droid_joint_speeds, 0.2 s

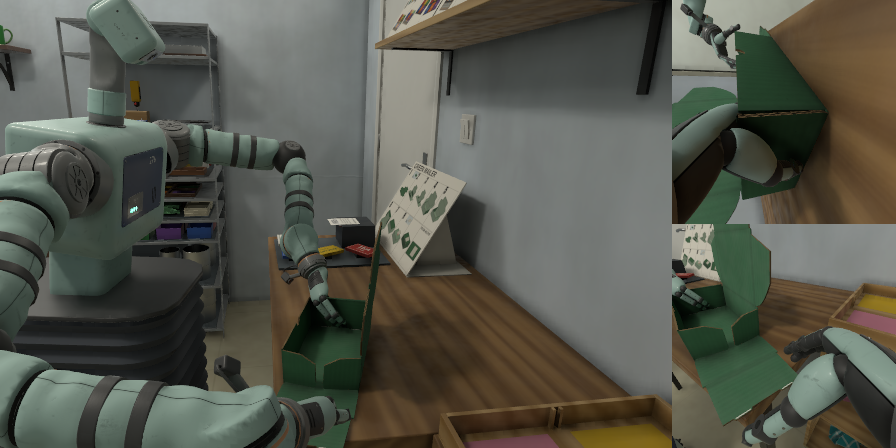R joints 17 66 -10 78 145 -81 -1, 446 -383 861, -28 64 -71, 91 40 0, 81, tips 12 -10 103, 18 89 104, 3 89 105. L joints 85 41 -105 104 6 -29 52, 499 -9 819, 62 -9 -78, 3 100 -8, 6, tips 12 -30 104, 17 -47 105, 4 -50 105. Torso joints 231. Camera 490 -896 1276, 0 96 -27, 100 1 2

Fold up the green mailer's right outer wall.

[-0.28, -0.15, 0.16, -0.07, 0.05, 0.29, -0.04, 0.00, 0.000, 0.000, 0.000, 0.000, 0.000, 0.000, 0.000, 0.000, 0.000, 0.00, 0.00, 0.00, 0.00, 0.00, 0.00, 0.00, 1.00, 0.000, 0.000, 0.000, 0.000, 0.000, 0.000, 0.000, 0.000, 0.000, 0.000]
